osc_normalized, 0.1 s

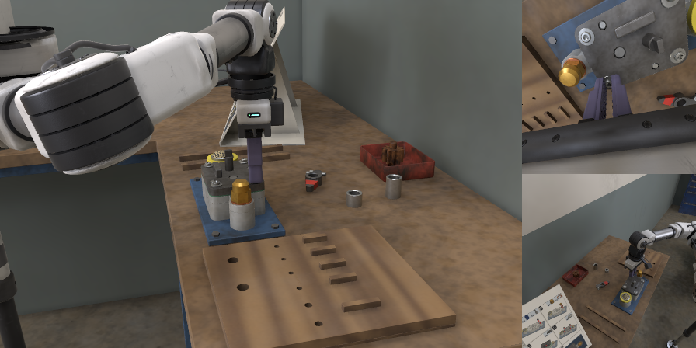R 572 -41 78, 0 0 -100, 19 98 0, 10. Base. Camera 400 -822 383, 21 91 -36, 97 -24 -3

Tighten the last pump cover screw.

[0.000, 0.000, 0.000, 0.001, 0.001, -0.308, 1.00, 0.000, 0.000, 0.000]
